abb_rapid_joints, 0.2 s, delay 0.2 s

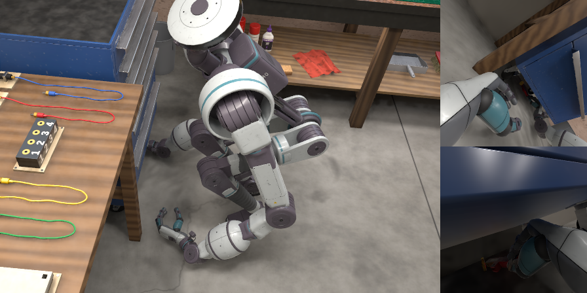R joints 29 12 6 65 32 42 39, 588 -449 42, 91 11 -39, 32 -80 51, 3, tips 21 42 153, 30 56 149, 5 75 155. L joints 20 13 -10 78 119 -59 -37, 372 37 82, -17 -99 -1, -97 16 17, 34, tips 21 -31 153, 30 -85 155, 6 -85 155. Torso joints 30. Base. Camera 506 1203 1734, -20 -67 -72, -98 21 7
T_ROB_R: MoveAbsJ [28.5,11.7,5.7,65.1,31.6,42.4,39.2], vmax, fine, tool0;
T_ROB_R: g_MoveTo 3.3;
T_ROB_R: Set_thumb [20.9,42.0,153.2];
T_ROB_R: Set_index [29.8,56.3,149.4];
T_ROB_R: Set_middle [5.2,75.1,154.6];
T_ROB_L: MoveAbsJ [20.2,13.2,-9.6,78.3,119.5,-59.4,-36.9], vmax, fine, tool0;
T_ROB_L: g_MoveTo 33.6;
T_ROB_L: Set_thumb [21.2,-31.2,153.1];
T_ROB_L: Set_index [30.1,-85.2,154.8];
T_ROB_L: Set_middle [5.6,-85.1,154.9];
Set_torso [30.3];
Set_base [0.0,0.0,0.0];

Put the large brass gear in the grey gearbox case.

T_ROB_R: MoveAbsJ [27.6,11.3,5.6,66.0,31.5,42.7,39.0], vmax, fine, tool0;
T_ROB_R: g_MoveTo 0.0;
T_ROB_R: Set_thumb [18.1,61.9,146.1];
T_ROB_R: Set_index [29.7,54.8,148.7];
T_ROB_R: Set_middle [6.8,56.0,145.4];
Set_base [0.1,0.1,0.0];
